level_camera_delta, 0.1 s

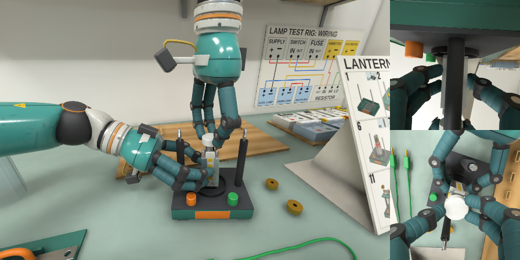R 29 115 238, 0 100 0, -35 0 94, 22, tips 0 -20 143, 12 20 146, -12 19 146. L 15 186 241, 92 38 0, 0 0 100, 25, tips 0 21 145, 12 -22 146, -12 -21 146. Base. Head -16 24. Camera 1077, 0 41 91, 100 0 0

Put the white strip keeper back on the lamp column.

R500500500500500500485t500516494i500486496m500487496 L500500500500500500486t500487496i500511497m500511496 E500500
